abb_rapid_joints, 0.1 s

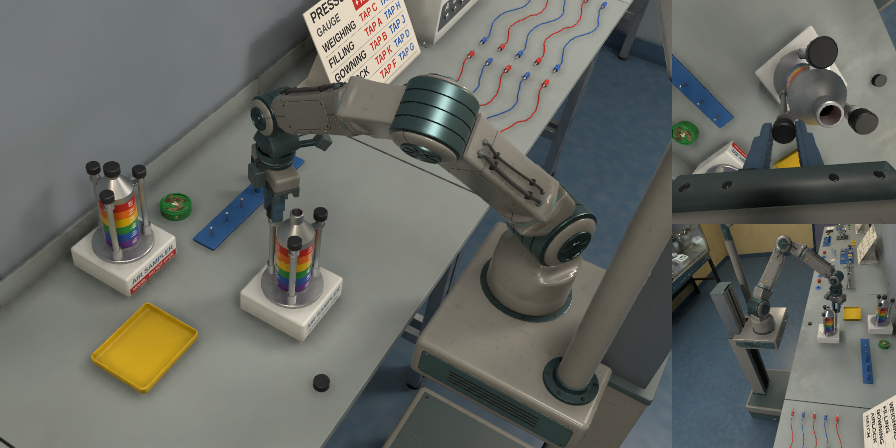R joints -60 42 -60 109 44 56 102, 516 136 237, 0 0 -100, -85 53 0, 25. Torso joints 614. Base. Camera -51 996 1249, 32 -63 -71, -85 -52 8
MoveAbsJ [-60.3,41.7,-59.8,109.3,44.4,55.8,101.8], vmax, fine, tool0;
g_MoveTo 25.0;
Set_torso [613.6];
Set_base [0.0,0.0,0.0];

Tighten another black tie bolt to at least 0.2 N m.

MoveAbsJ [-62.6,44.7,-64.2,109.3,48.3,58.3,120.2], vmax, fine, tool0;
g_MoveTo 21.0;
Set_base [-0.1,0.0,0.0];
